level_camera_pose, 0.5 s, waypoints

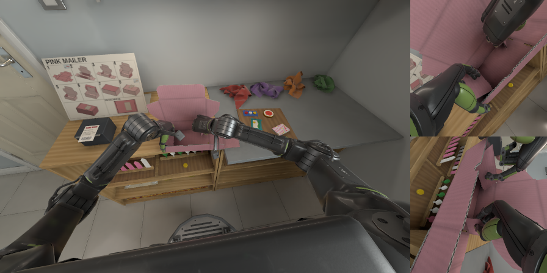R -9 501 439, 14 78 61, -97 -2 24, 0, tips 15 45 120, 22 58 124, 2 53 122, -10 43 56, -22 42 51. L -164 479 352, -11 99 0, -17 -2 -99, 77, tips 15 -1 124, 24 -93 125, 8 -93 125, -10 -40 66, -21 -39 59. Base. Head -8 52. Camera 542, 0 79 62, 100 0 0
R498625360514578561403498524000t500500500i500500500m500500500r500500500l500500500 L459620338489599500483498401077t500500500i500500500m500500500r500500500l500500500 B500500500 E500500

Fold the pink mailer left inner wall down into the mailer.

R498628360515579560403500525000t506531481i498482491m504486492 L458622342490599494502494400073t500500501m495509500l500500499
